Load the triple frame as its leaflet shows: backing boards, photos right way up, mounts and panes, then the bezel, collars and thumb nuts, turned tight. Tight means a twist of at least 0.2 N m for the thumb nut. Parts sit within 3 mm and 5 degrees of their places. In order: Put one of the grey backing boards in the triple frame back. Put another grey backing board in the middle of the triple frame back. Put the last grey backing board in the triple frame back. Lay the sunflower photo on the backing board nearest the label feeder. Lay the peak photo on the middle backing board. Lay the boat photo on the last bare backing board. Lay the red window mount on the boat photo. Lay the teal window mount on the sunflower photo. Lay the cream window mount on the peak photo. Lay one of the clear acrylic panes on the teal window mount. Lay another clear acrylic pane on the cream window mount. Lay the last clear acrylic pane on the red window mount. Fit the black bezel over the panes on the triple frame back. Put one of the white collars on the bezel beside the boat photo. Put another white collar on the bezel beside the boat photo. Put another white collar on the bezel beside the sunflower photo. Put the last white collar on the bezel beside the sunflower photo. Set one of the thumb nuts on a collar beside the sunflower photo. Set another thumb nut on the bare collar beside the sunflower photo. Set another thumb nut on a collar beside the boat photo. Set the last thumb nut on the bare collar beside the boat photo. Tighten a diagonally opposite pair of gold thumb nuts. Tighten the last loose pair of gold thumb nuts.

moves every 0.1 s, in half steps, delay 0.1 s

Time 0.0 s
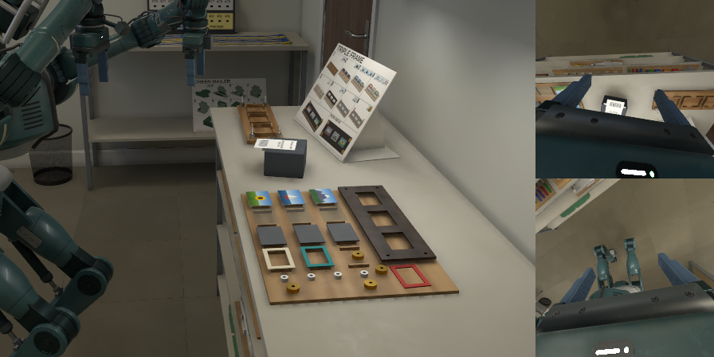C523 R400604619500600500487500401110e381583558 L454617692502600500510500599110e413594746

hold
R500494500 L500494500
R500482500e500482500 L500482500e500482500
R500470500e500468500 L500470500e500468500
R500468500e499466498 L500468500e501466502
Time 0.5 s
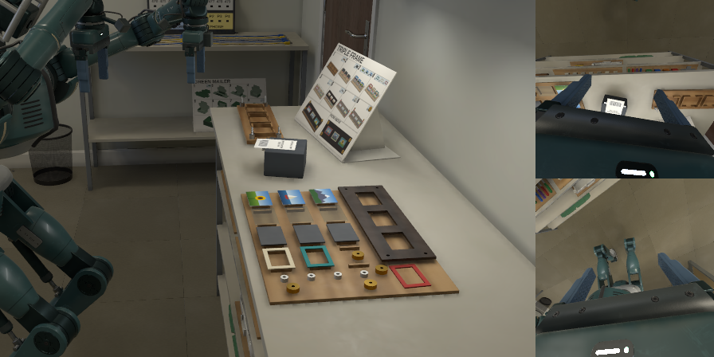C523 R400601619500600500487500401110e381582558 L454615692502600500510500599110e413593746

R500480500e499478498 L500480500e501480502
hold
hold
hold
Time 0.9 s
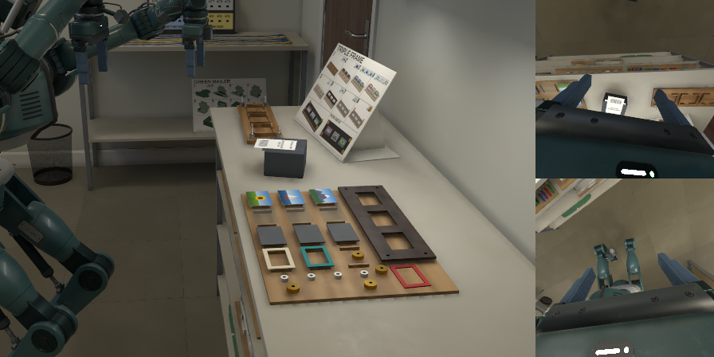C523 R400598619500600500487500401110e381577558 L454611692502600500510500599110e413588746

hold
hold
L500500500 B506500495
B516501488
B529501478
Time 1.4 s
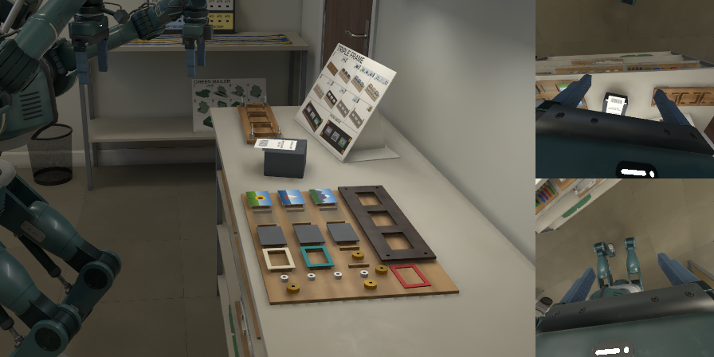C523 R401597618500600500486500401110e381577558 L455611691502600500511500599110e414588746

B540501470
B549501462
B557501456
B563500452
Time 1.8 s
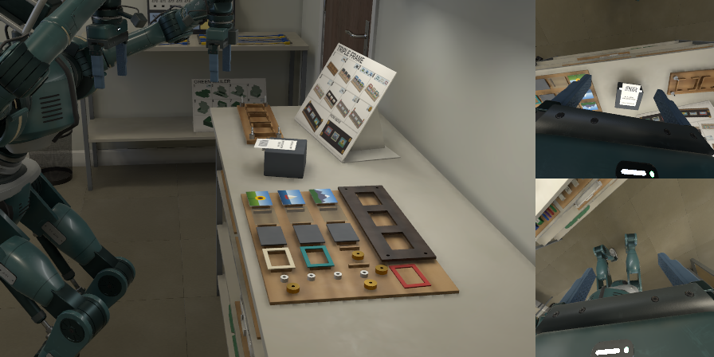C523 R414597610500600500477500403110e388577552 L475611677502600500520500598110e436588737

B567500449
B568500447
B568500447
B565500450
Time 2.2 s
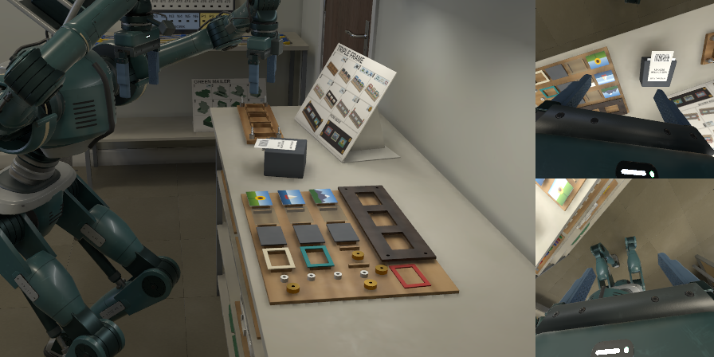C523 R433597593500600500463500407110e398577541 L503611650502600499535500594110e472588716

B560500454
B553500459
B545501465
B534501473
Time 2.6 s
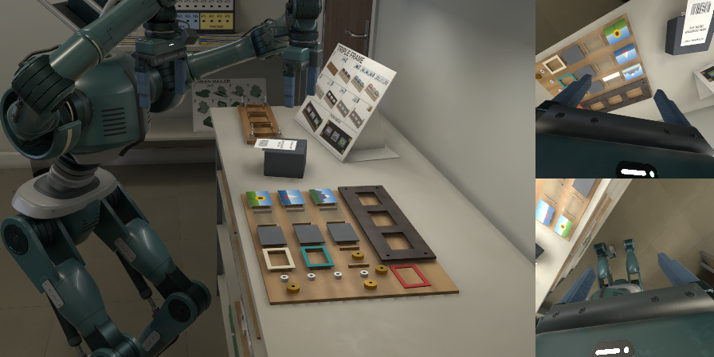C523 R447598576500600500451500413110e406577528 L524611624502600499547500588110e504588692

B523501482
B511500491
hold
hold
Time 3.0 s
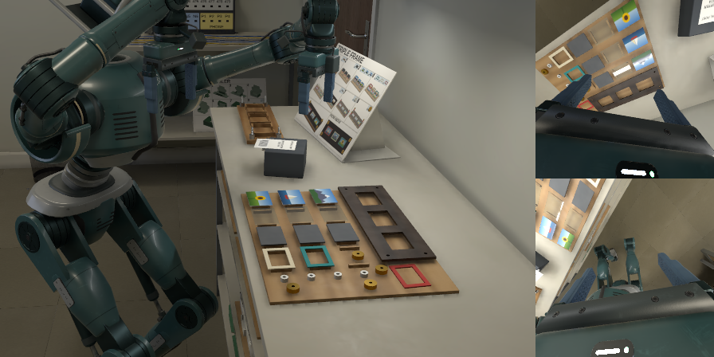C523 R451598570500600500447500415110e408577523 L531611614502600499551500586110e516588680

hold
hold
R492526484500506500500e471502488 L496510493500490500462e498494501
R479552468500514500500e440504477 L492518489500478500500e495486503
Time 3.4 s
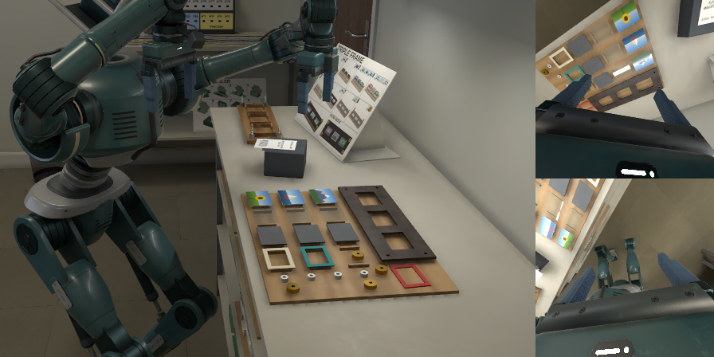C523 R451598570500600500447500415110e408577523 L530611614502600499550500587109e515588681

R469574455500520500500e419508471 L488524482500468500500e493480504
R466586453500522500500e419520471 L487526480500464500500e489474501
R465590448500524500500e426540467 L486530478500462500500e489476497
R465588444500524500500e433556468 L485528476500462500500
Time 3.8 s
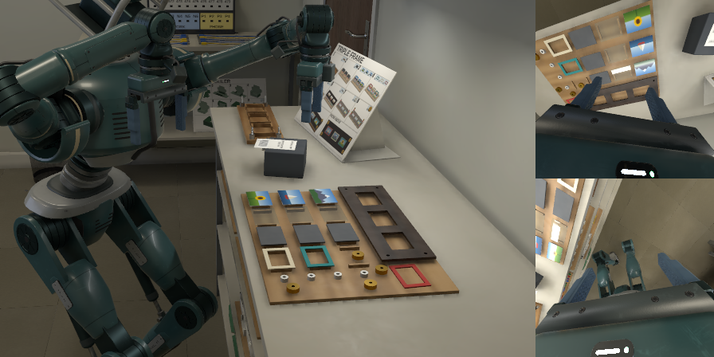C523 R444614561500600500435500424110e393579518 L528617610502600500529500596073e514584681

R466586441500524500500e433558472 L485528476500462500500
R464584442500522500500 L485528476500462500500
R464588445500522500500 L485528476498462501500
R466588450500522500500 L486528478498462501500
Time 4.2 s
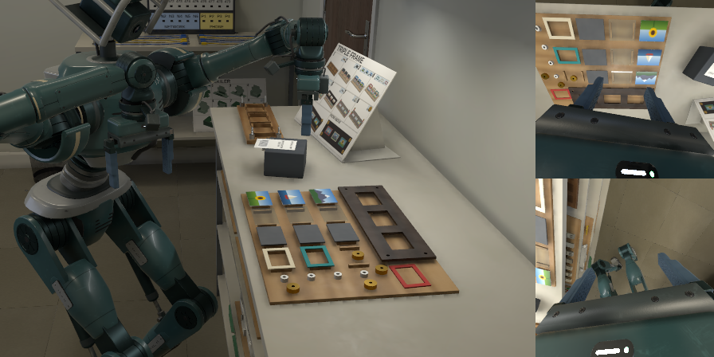C523 R437632550500600500423500436110e379591512 L525623605502600501501499600072e513583678

R472572461500520500500 L485530481500462500500
R480546472500514500500 L485528481500462500500
R490524485500508500500 L485528481500462500500
L487528480500462500500
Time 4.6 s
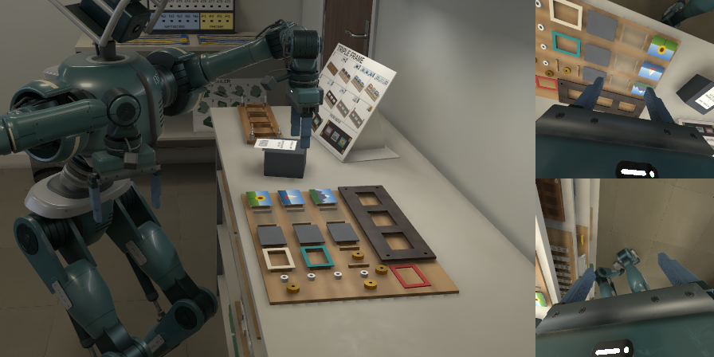C523 R431646543500600501416501446110e368601511 L522629601502600501473500596072e514584676

L486528478500462500500
L486530478500462500500
L486530478500462500500e498500483
L489532479500462500500e496498484
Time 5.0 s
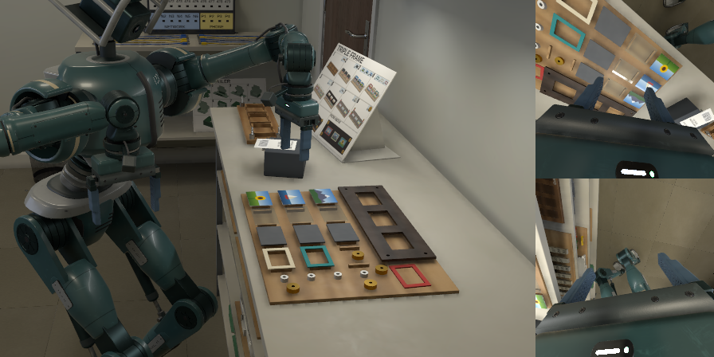C523 R431646543500600501415500447110e367602511 L519635597501600502448499585072e514585672

L488530477500460500500
L488528477500462500500
L488526477499462498500e502516483
L489528479499462498500
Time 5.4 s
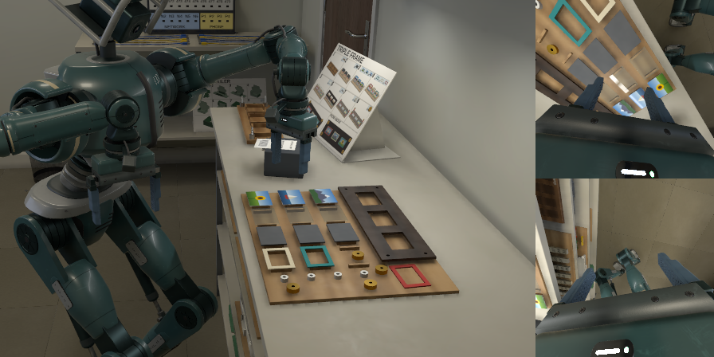C523 R431646543500600501415500447110e367602511 L517641592501600502426499567072e513586668

L486528478498462501500
L485528476500462500500
L485530476500460500500
L487532475500462500500
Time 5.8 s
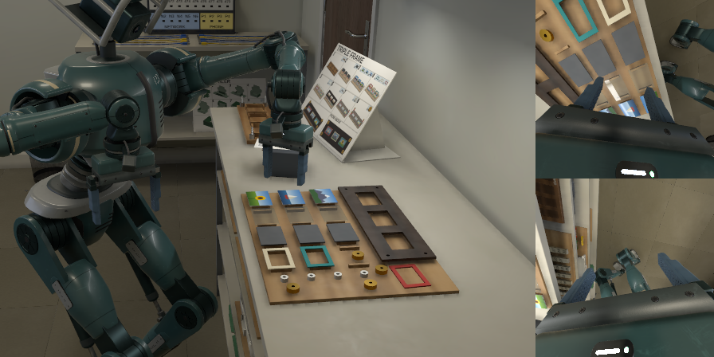C523 R431646543500600501415500447110e367602511 L514647587501600502410500544072e513588663

L488530477500462500500
L485528476500462500500
L486526478500462500500
L488524482500462500500
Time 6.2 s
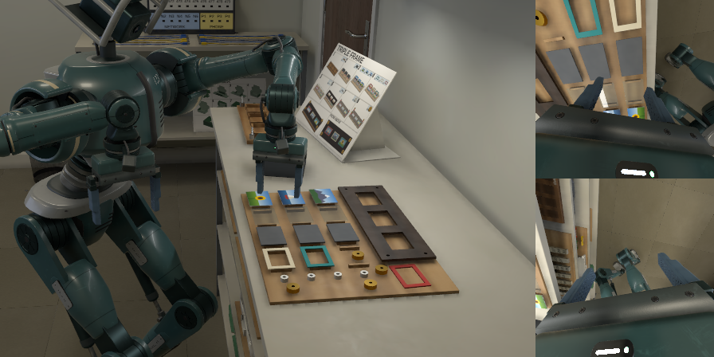C523 R431646543500600501415500447110e367602511 L511653583500600503401500517072e512590658

L490520485497462499500
L489522488497464499500
L489538488500470500500
L489556483501480502500
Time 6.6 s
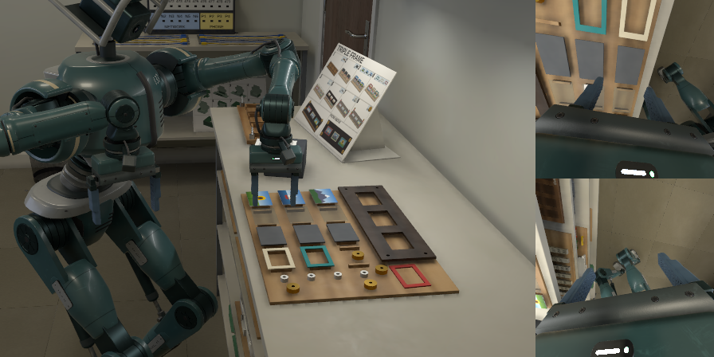C523 R431646543500600501415500447110e367602511 L509658580500600501401500490072e511591655

L492562484500490500500e497522477
L495556491
L498532496
L498512501
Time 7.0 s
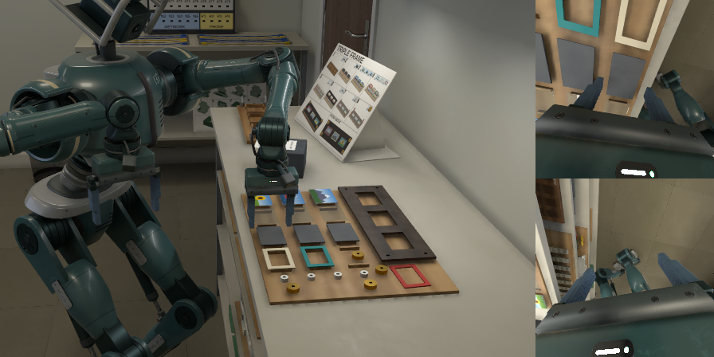C523 R431646543500600501415500447110e367602511 L507670577499600502401500483072e510596650

hold
hold
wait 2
L506510494
L510518490
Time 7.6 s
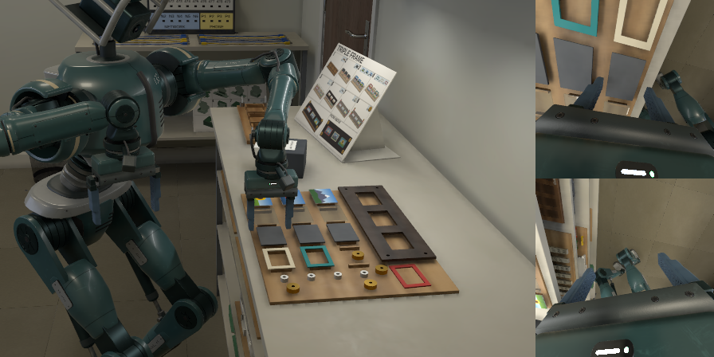C523 R431646543500600501415500447110e367602511 L507671577500600502401500483072e510597650

R500500500 L509522491
L504518495
L502514499
L500508500
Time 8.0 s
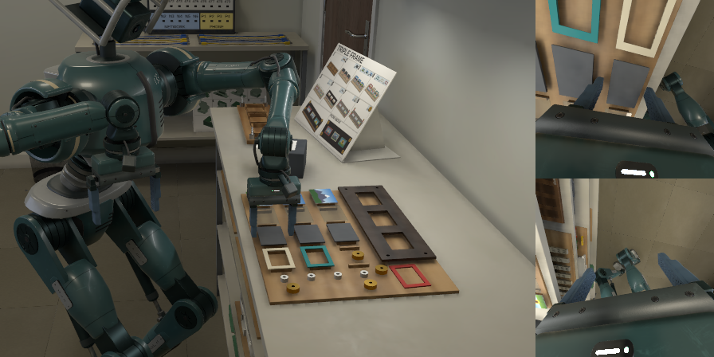C523 R431646543500600501415500447110e367602511 L508674576499600502401500483072e510599649

hold
L498502501
L500502500500500500475
L500500500
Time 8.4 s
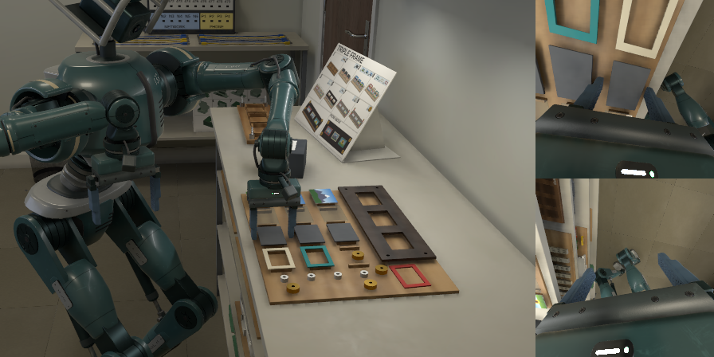C523 R431646543500600501415500447110e367602511 L508676576500600502401500483072e510600649

hold
hold
hold
hold
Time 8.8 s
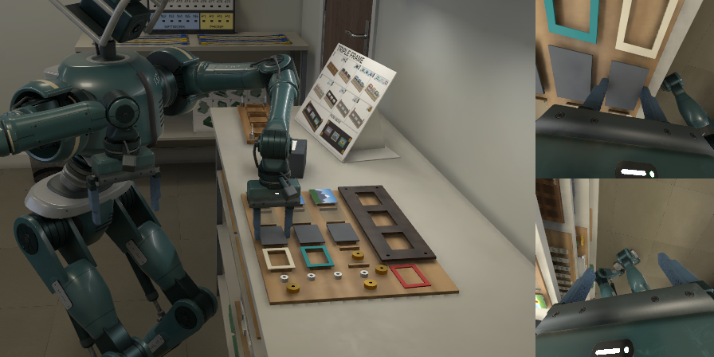C523 R431646543500600501415500447110e367602511 L508676576500600502401500483056e510600649

L500468500
L499434503
L500406518
L503402539
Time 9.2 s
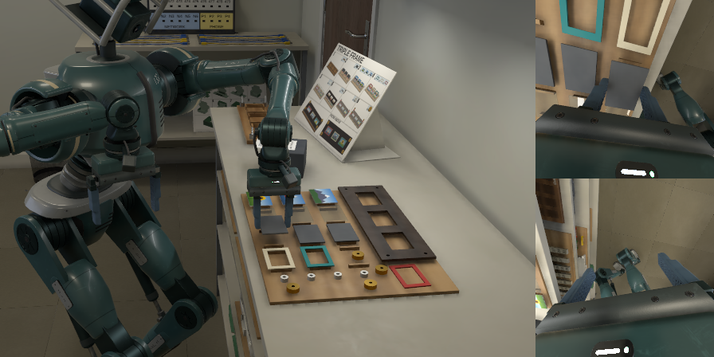C523 R431646543500600501415500447110e367602511 L508667576500600502401500483056e510597650

L505412565
L508434587
L511460605501500497500
L513482613e510478612
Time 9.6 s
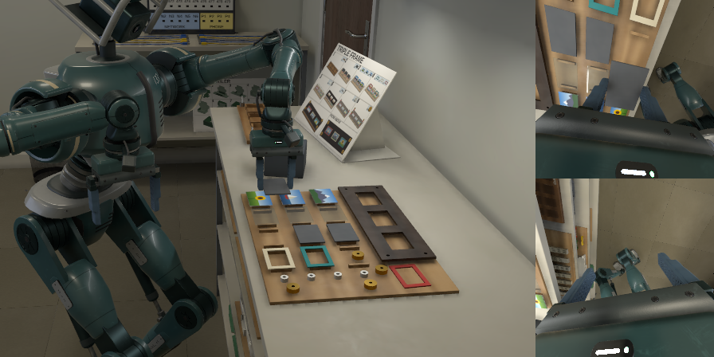C523 R431646543500600501415501447110e367602511 L510650591500600501401500483056e512587663

L513494618501500497500
L513496618
L514498615500502500500
L511498614500502500500
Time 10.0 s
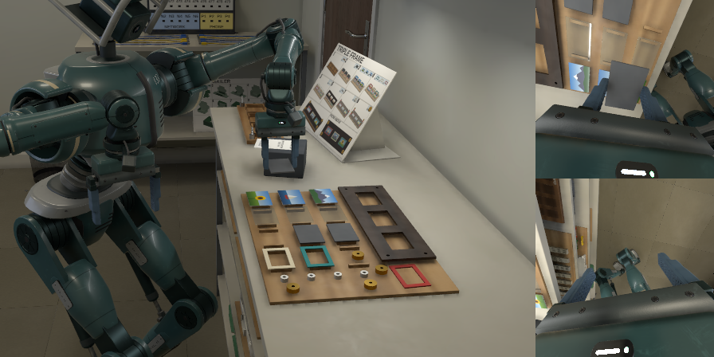C523 R431646543500600501415501447110e367602511 L513648615502600500401502484056e514584688

L510502617501500497500
L509504618
L512506616501500497500e460534612
L516506614e453540607
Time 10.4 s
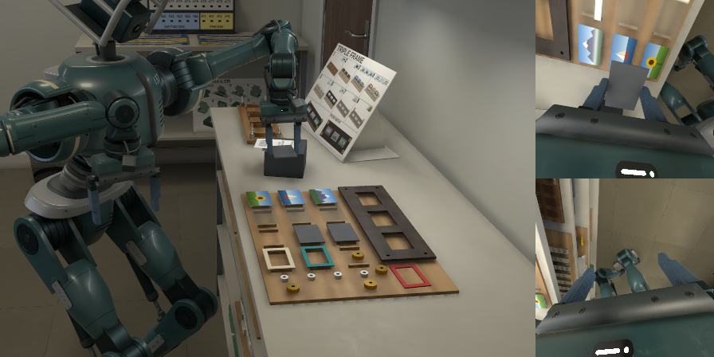C523 R431646543500600501415501447110e367602511 L515648639504600500401504484056e510590713

L517504616e446554603
L513502618502500499500e437562599
L512502620501500497500e428568591
L510504621
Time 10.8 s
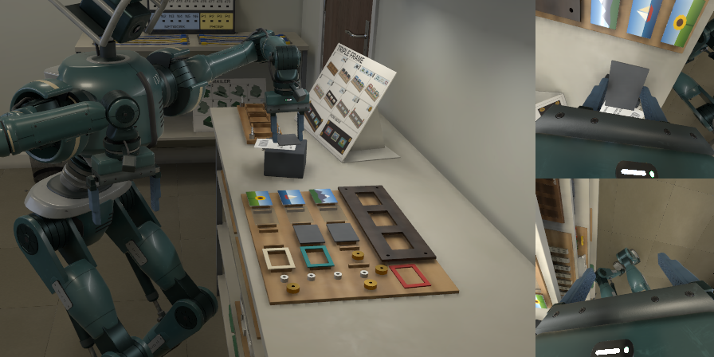C523 R431646543500600501415501447110e367602511 L519649663505600499401505484056e499600735

L504504622501500497500
L500502623
L489500624
L481500621500502500500
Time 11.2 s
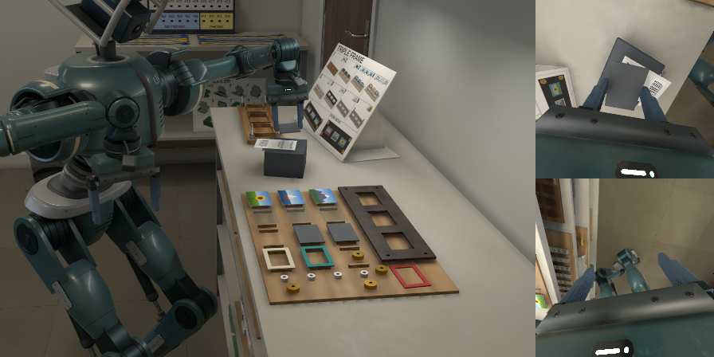C523 R431646543500600501415501447110e367602511 L519649689507600498401506484056e482618751

L475502618e401554530
L472504617501500497500e393528528
L471504615e392506524
L473500614502500499500e394492518
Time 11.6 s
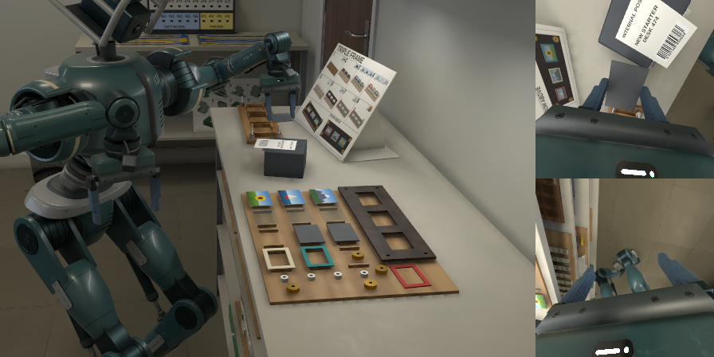C523 R431646543500600501415500447110e367602511 L514650713508600497401508485056e461629758

L474498609502500499500e402476512
L474502604501500497500e402464507
L473508603e408456502
L476516599499500498500e418454496
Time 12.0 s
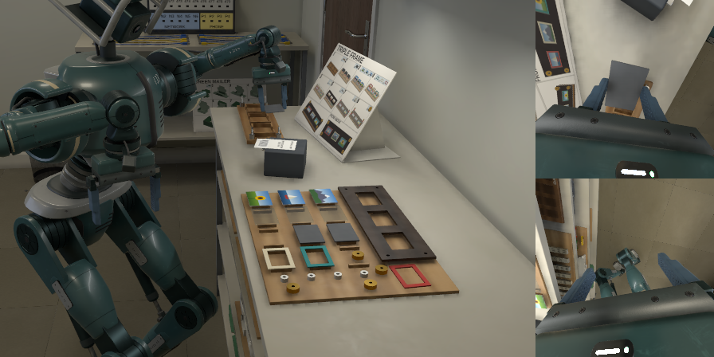C523 R431646543500600501415500447110e367602511 L509650736510600497402509485056e440626761

L477530580501500497500e434474492
L477546560
L486558537
L494564523
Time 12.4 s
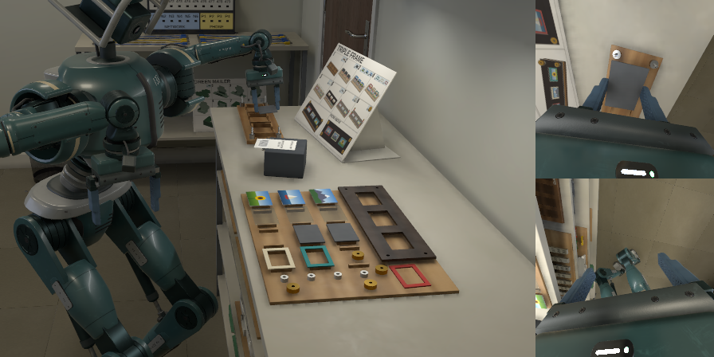C523 R431646543500600501415500447110e367603511 L504657751511599497402510485056e426620760

L497562511500500500500
L497552504e488516495
L497530499e494512497
Le499508498
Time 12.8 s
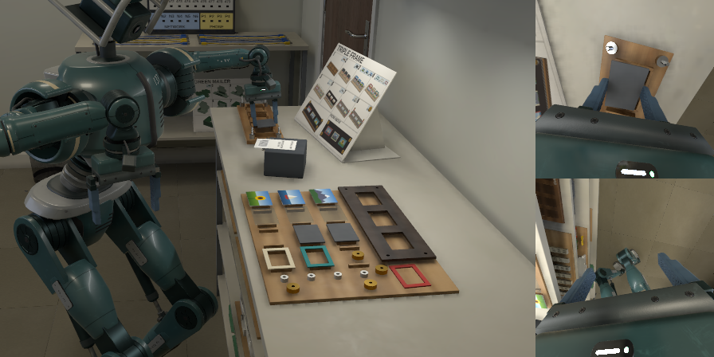C523 R431646543500600501415501447110e367602511 L504669753511599497402510485056e422623758

L500500500
hold
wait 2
L496500505
L493502508500502500500
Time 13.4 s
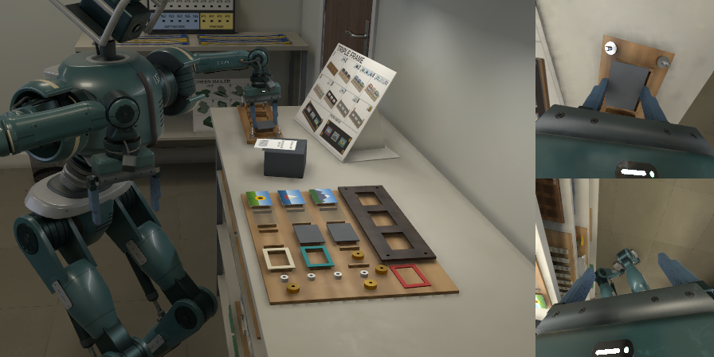C523 R431646543500600501415500447110e367602511 L504670753511599497402510485056e422624758

L492502506
L496504502
L500506500
L500508500
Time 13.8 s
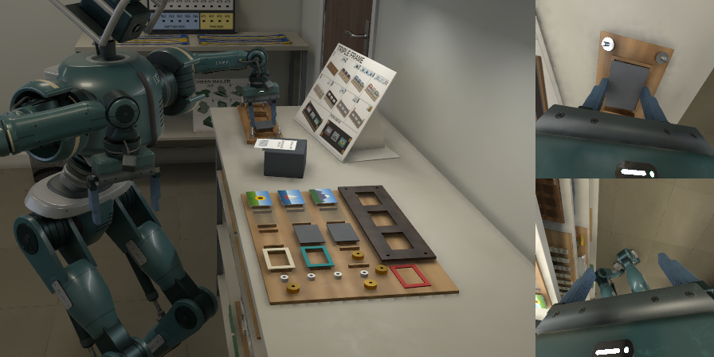C523 R431646543500600501415500447110e367602511 L503670754511599497401510486056e421624758

L498508501503500501500
L499506503507500501500
L496504502508500507500
L496508500508498514500
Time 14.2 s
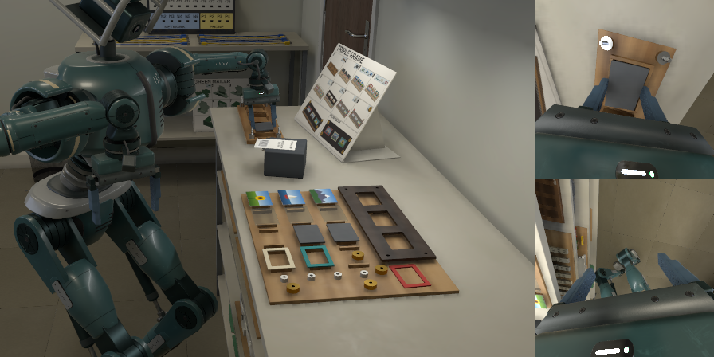C523 R431646543500600501415500447110e367602511 L503672755510599499401510486056e421624758

L497516499504498516500
L499522498500500513500
L499516498
hold
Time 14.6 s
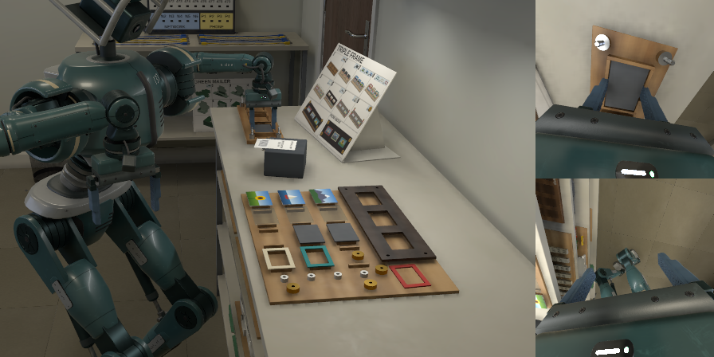C523 R431646543500600501415500447110e367602511 L502675755501600503401501486056e426621759

hold
L500502500498500501514
L500502500498500501508
hold
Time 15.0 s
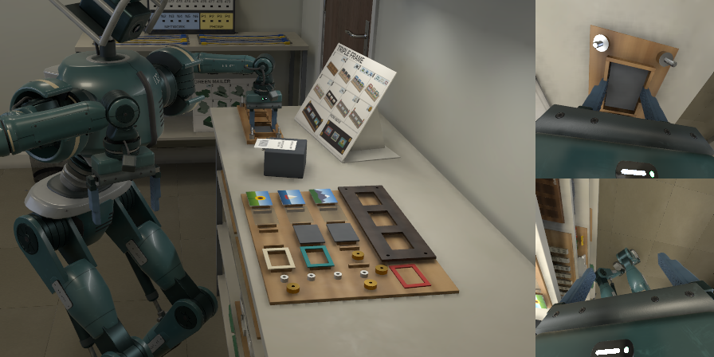C523 R431646543500600501415500447110e367602511 L502675755499600502401500486061e426621759

hold
L500496500
L501470497e503500501
L502440495e505496502
